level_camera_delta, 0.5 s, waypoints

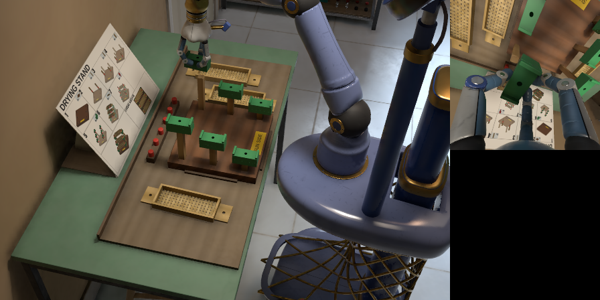R -86 1160 1439, -3 100 -8, -33 -8 -94, 30, tips 0 -31 147, 13 13 143, -14 13 143. Base. Camera 1420, 0 74 68, 100 0 0

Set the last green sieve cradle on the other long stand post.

R507542514500488500485t500517494i496492497m504492497 B500500500
